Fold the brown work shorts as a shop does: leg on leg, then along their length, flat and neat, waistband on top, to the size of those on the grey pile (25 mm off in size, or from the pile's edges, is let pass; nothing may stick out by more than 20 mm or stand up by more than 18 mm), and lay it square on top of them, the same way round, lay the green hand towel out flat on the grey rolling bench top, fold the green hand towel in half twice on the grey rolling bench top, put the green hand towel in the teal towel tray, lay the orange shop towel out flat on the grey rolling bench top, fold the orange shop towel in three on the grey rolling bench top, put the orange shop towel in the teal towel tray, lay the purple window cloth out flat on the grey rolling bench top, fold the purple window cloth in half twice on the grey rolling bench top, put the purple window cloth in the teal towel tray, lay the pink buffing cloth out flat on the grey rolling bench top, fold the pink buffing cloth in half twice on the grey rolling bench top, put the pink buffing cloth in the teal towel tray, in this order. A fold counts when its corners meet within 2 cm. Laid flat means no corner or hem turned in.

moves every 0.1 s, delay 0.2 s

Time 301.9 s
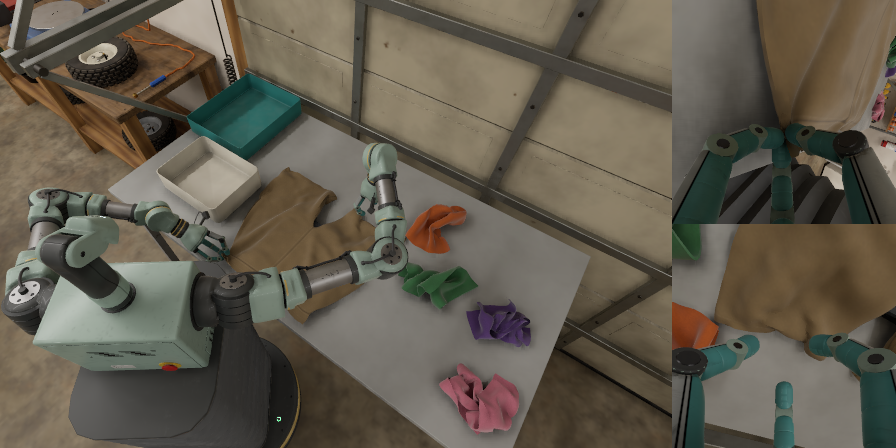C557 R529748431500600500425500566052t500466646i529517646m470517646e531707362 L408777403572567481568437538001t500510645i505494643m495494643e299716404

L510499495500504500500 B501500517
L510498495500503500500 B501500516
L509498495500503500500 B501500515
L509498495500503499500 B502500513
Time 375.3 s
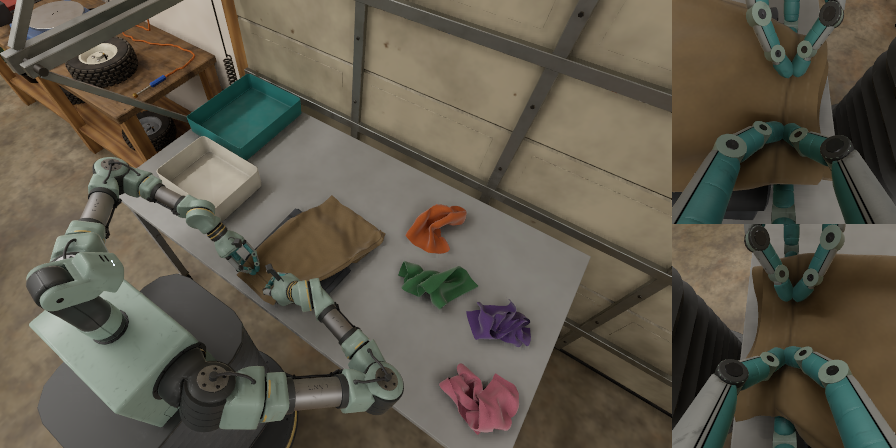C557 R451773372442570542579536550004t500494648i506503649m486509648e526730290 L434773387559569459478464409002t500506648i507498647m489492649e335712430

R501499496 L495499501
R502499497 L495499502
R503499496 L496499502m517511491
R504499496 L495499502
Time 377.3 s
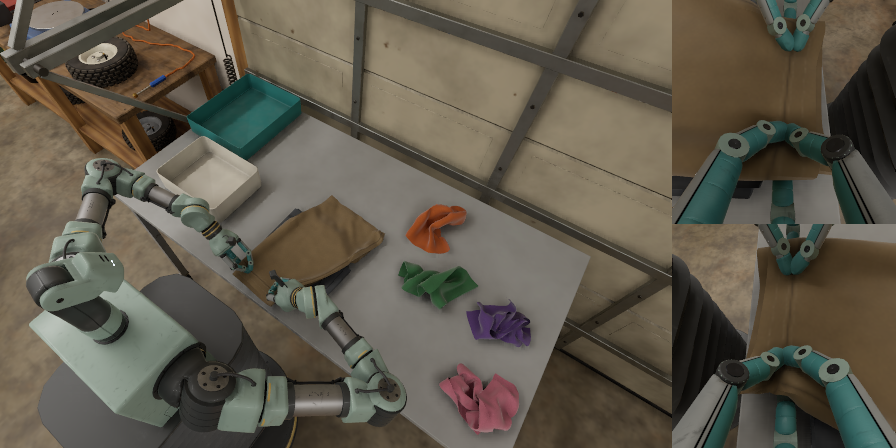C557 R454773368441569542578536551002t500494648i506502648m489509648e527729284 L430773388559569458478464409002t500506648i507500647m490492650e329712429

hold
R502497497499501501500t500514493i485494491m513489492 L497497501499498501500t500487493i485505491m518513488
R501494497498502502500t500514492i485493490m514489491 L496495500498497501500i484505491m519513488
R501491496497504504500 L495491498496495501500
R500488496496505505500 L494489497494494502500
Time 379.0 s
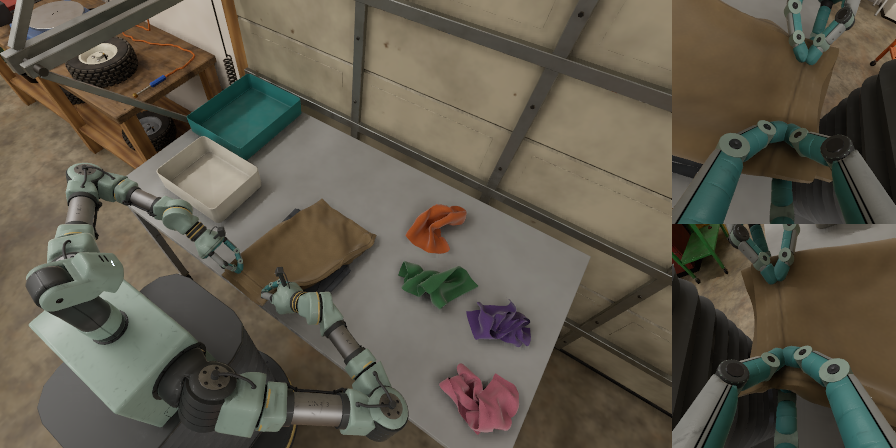C557 R451763363431558544572561533001t500495648i506502648m490510648e527729277 L425763383569558456500439420001t500506648i507501647m490491650e318712425

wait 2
B499500500
B491500500
B476501500
B460502500
B449502500
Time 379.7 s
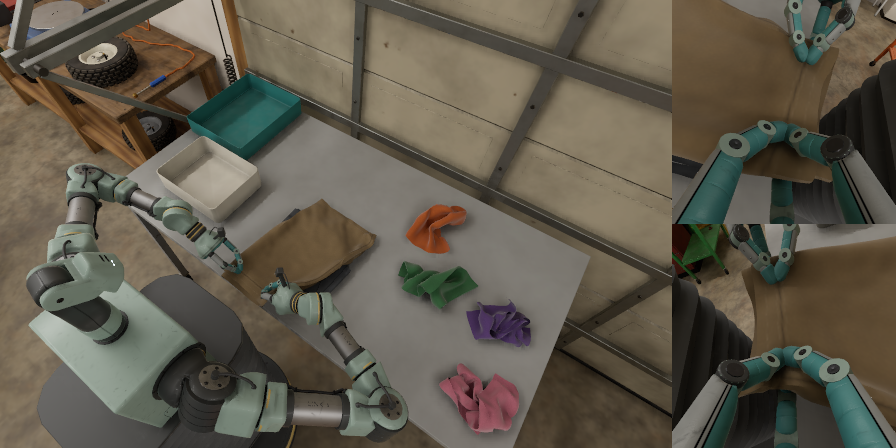C557 R449764361431558543572561533001t500495648i506502648m490510648e525729273 L423764381569558456501439421001t500506648i507501647m490491650e316712422

B447502500
B452501500
B465501500
L503502506 B482500500
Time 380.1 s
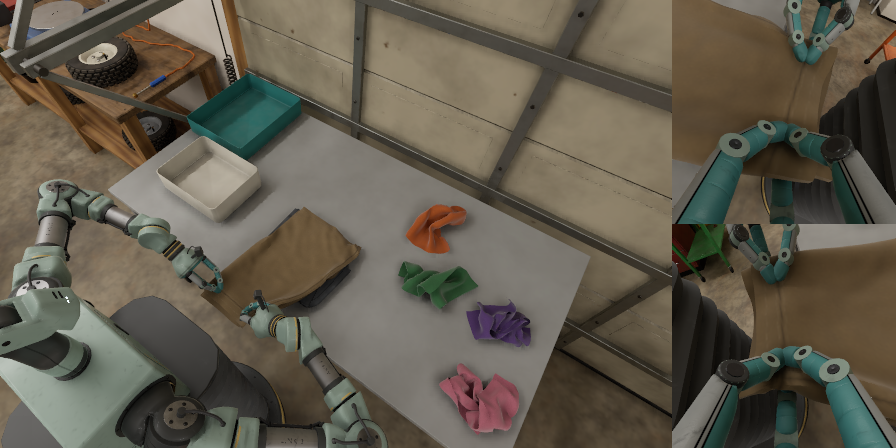C557 R435762342431558544572560534001t500495648i506502648m490510648e513729257 L409762361569558456500440420001t500506648i507501647m490491650e303712405

hold
hold
hold
hold
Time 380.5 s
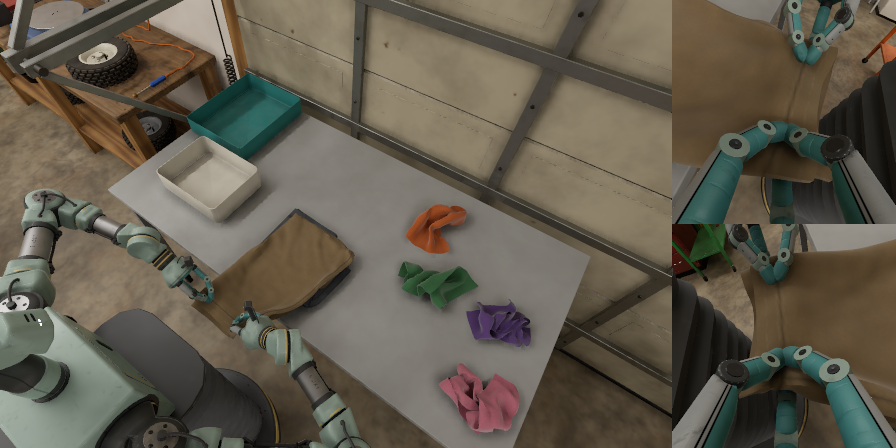C557 R434763340431558544572561533001t500495648i506502647m490510648e510729254 L408763359569558456501439421001t500506648i507501647m490491650e301712402

hold
hold
hold
hold
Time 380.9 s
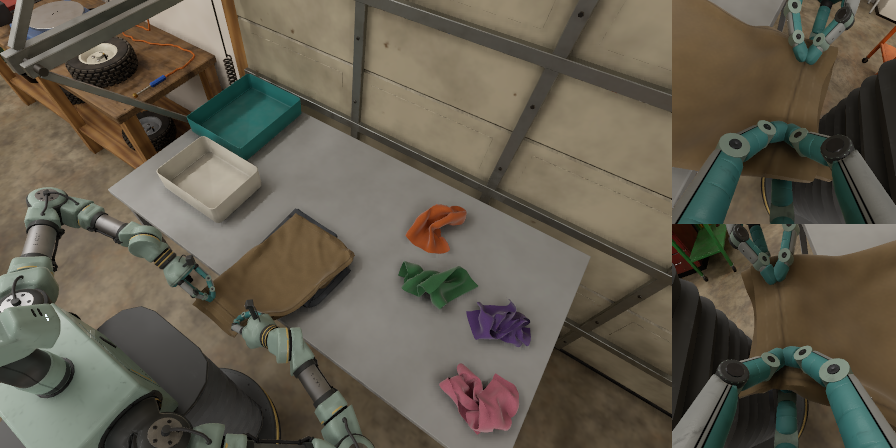C557 R433763339431558544572561533001t500495648i506502647m490510648e510729253 L407763359569558456500439420001t500506648i507501647m490491650e301712402

hold
hold
hold
R499499499 L499499498 B497500500
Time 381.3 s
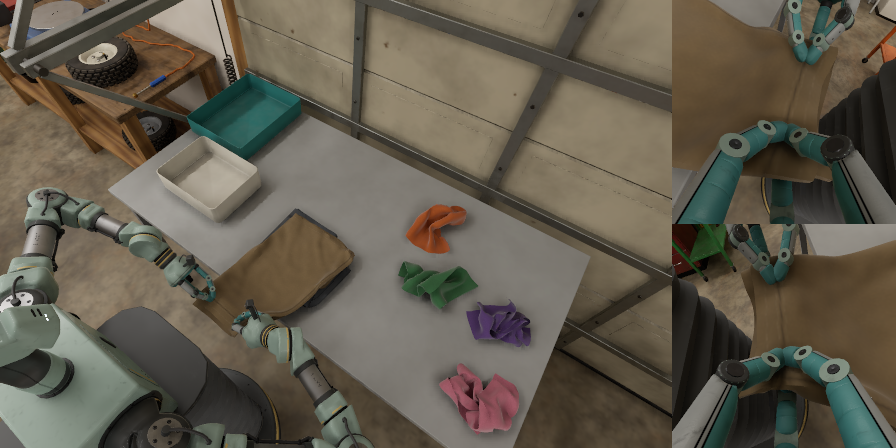C557 R434763340431558544572561533001t500495648i506502647m490510648e510729253 L408763359569558456500439421001t500506648i507501647m490491650e301712402

R499499499500500500500 L500499499500500500500 B487500500
B475500500
B470501500
B477501500
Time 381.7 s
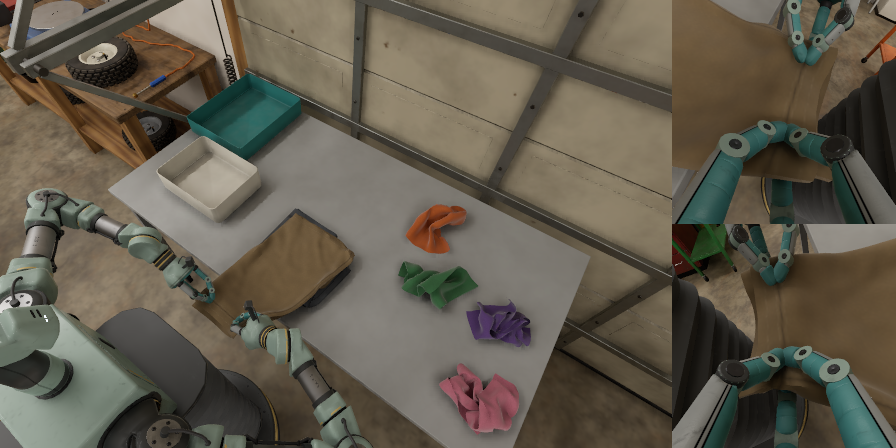C557 R431764337431557543572561533001t500495648i506502647m490510648e507729250 L406764356569558456500439421001t500506648i506501647m490491650e298712398

hold
hold
hold
hold
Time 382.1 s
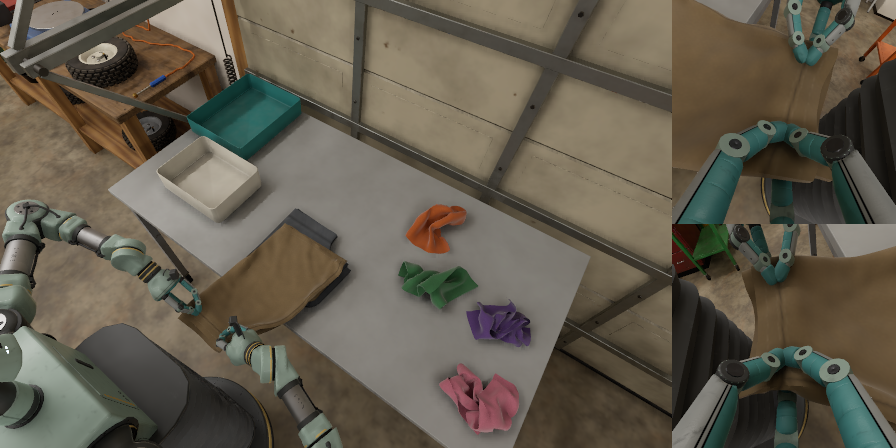C557 R426763330431558544572561534001t500495648i506502647m490510648e503729245 L401763349569558456500439420001t500506648i506501647m490491650e295713393

hold
hold
hold
hold
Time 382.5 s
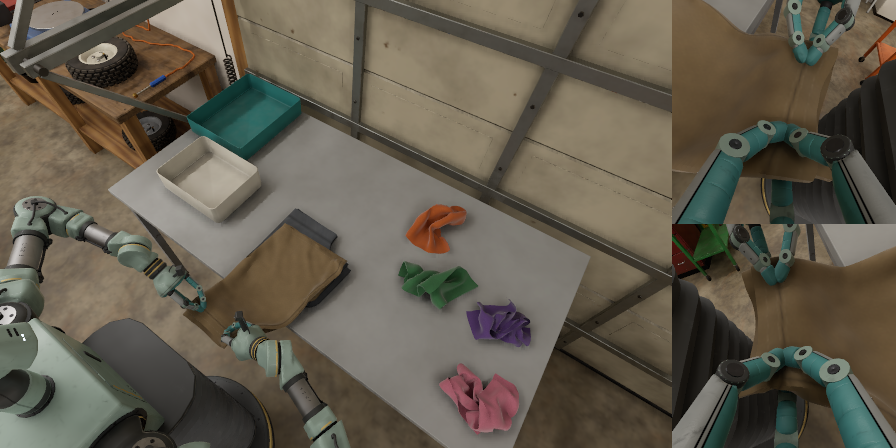C557 R427763332431558544572561533001t500495648i506502647m490510648e504729245 L402763351569558456500439421001t500506648i506501647m490491650e295712393

hold
hold
hold
L499498498
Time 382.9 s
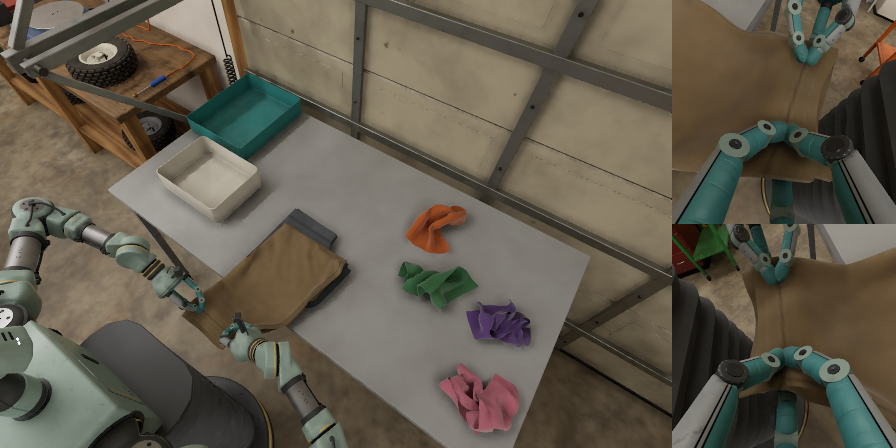C557 R427763331431558544572561533001t500495648i506502647m490510648e504729245 L402763351569558456500439421001t500506648i506501647m490491650e295712393

R499498499
R500495500499501502500 L500495500498499500500
R501491502498502504500 L501491502495497500500
R503485504496504508500 L503485504491495501500
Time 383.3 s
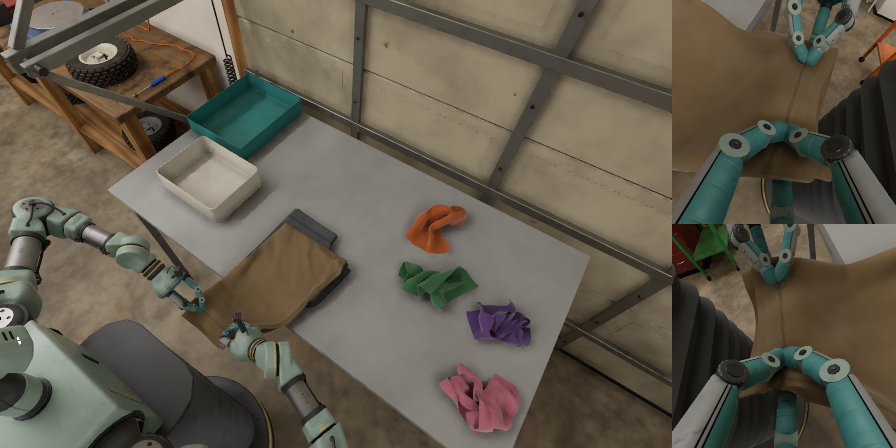C557 R427763331431558544572561533001t500495648i506502647m490510648e504729245 L402763350569558456500439421001t500506648i506501647m490491650e295712393

R503481506494506511500 L505481505488494501500
R505477507493508513500 L506477506485493501500
R505476508492509515500 L507475507483492501500
R506475509492509516500 L508474509482491501500
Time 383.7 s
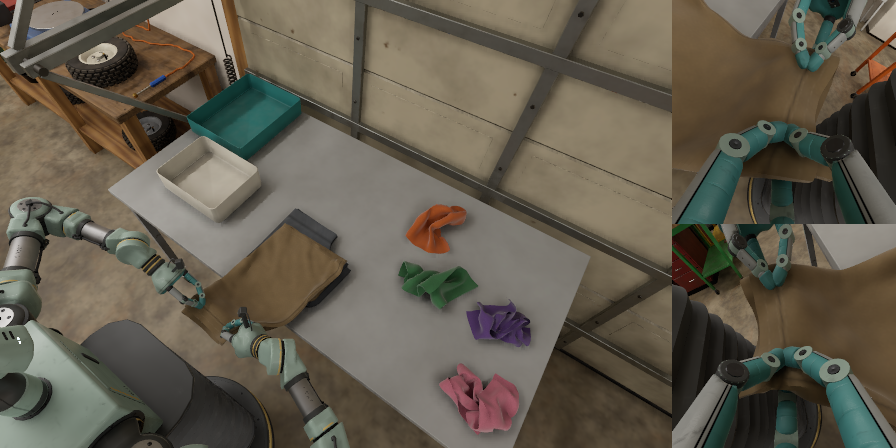C557 R428757334427552545565572524001t500495648i506502647m490510647e504729245 L403757352571552453506428431001t500506648i506501647m491491650e294712393

R506475510492509516500 L509475510482491501500
R508477512492508516500 L509476511482491501500
R509478512491508516500 L509477512482492501500
R510479513490508516500 L509477512482493502500
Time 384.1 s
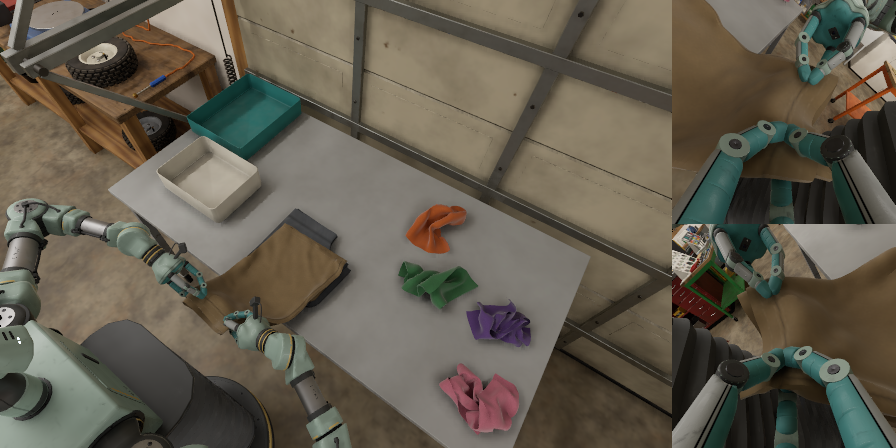C557 R431748338423542548552585509001t500495648i506502647m490510647e504729245 L407748356576542451514415450001t500506647i506501647m491491650e292713392

R510479513490507515500 L510478513482494504500
R511480514489507515500 L511478513481495505500
R511480515489506515500 L512479516481495505500
R512481517489506515500 L513481517481495504500
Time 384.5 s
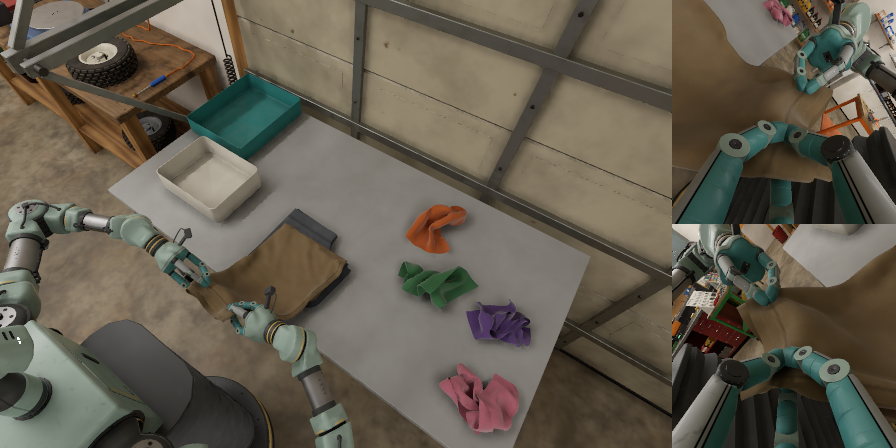C557 R435741343420533550534594493001t500495648i506502647m490510647e504729247 L410740361579534448522406472001t500505647i506501647m491490650e294714393

R512481518489506515500 L514482519482495504500
R512483517489506514500 L514485518483495504500
R511486515490506513500 L513487517485495504500
R510489512492505511500 L510490512487496503500e512499504
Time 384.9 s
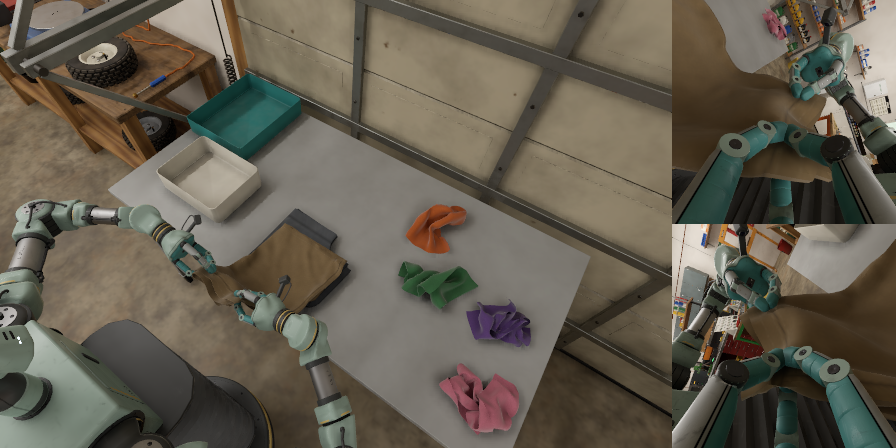C557 R439735349419526552517596478001t500495648i506502647m490511647e504730250 L415734368580526446527404493001t500505647i506501647m491490649e297715394

R508492509495504508500 L507492509490497502500
R504494504497502505500 L504495505
L502497502498499501500
L500498500
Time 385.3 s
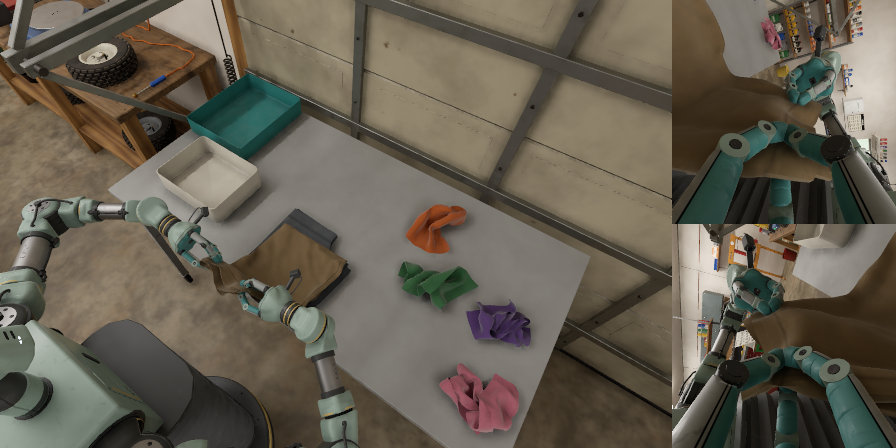C557 R442731353419521554503595468001t500495648i506502647m490511647e503730253 L419731372582521446531405510001t500505647i506501647m492490649e300715395

hold
hold
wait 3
B505500500
B515500500
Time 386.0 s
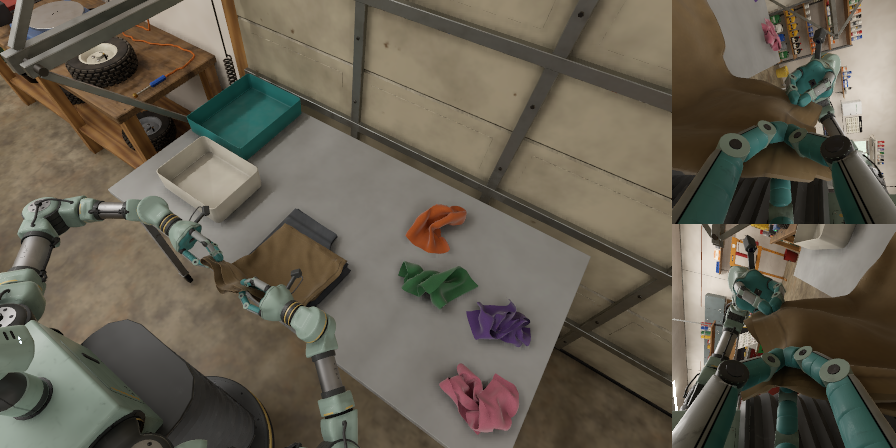C557 R442731354419521554502595468001t500495648i506502647m490511647e503730253 L419731373582521446531406511001t500505647i506501647m492490649e301715395

B526500500
R502501504 B536499500
B545499500
B550499500
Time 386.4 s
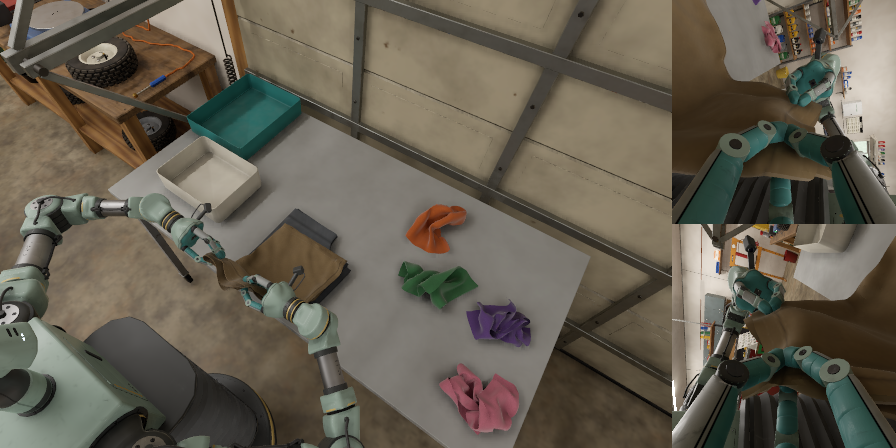C557 R446731359419521554502595468001t500495648i506502647m490511647e509730261 L423730378582521447531406510001t500505647i506501647m492490649e307715403

B551499500
B549499500
R498497496 L497497496 B545499501
B538500501
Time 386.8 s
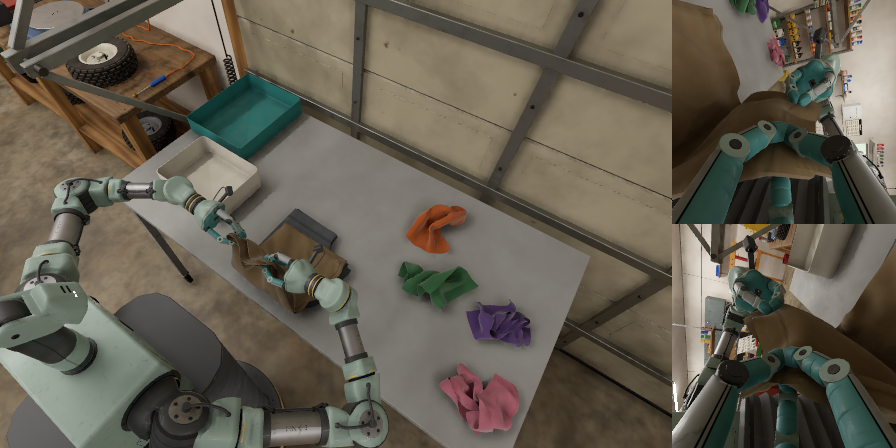C557 R457731374419521554502594467001t500495648i506502647m490511647e518730274 L434731394582521446531406511001t500505647i506501647m492490649e316715415

B529500500
B518500499
hold
hold
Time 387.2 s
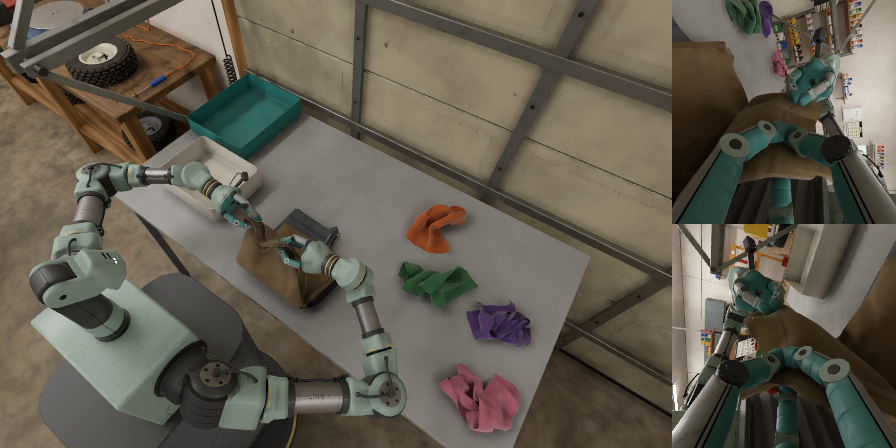C557 R467731388418521554502595467001t500495648i506502647m490511647e528730287 L443731407582521446531406511001t500505647i506501647m492490649e325715429

hold
hold
hold
hold
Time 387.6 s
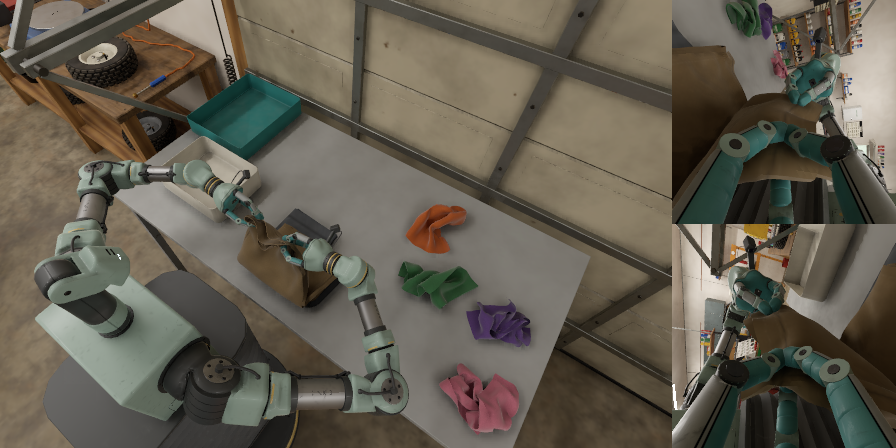C557 R467731387419521554503595468001t500495648i506502647m490511647e528730288 L443730407582521446531405510001t500505647i506501647m492490649e325715430

hold
hold
hold
hold
